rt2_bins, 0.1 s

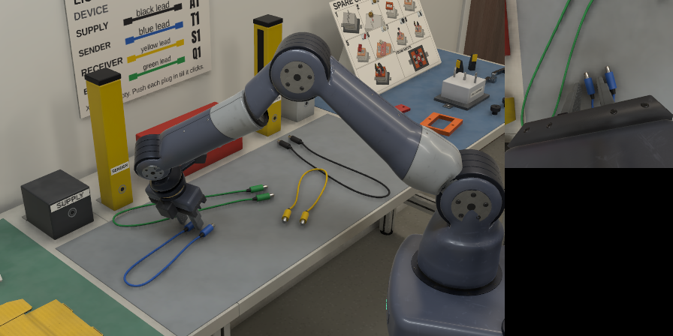R 604 -56 821, -13 -43 -89, -96 29 0, 31. Base. Camera 147 1142 1660, 23 -84 -49, -97 -25 -1

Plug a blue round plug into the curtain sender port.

0 128 129 126 128 128 128 184 128 128 128
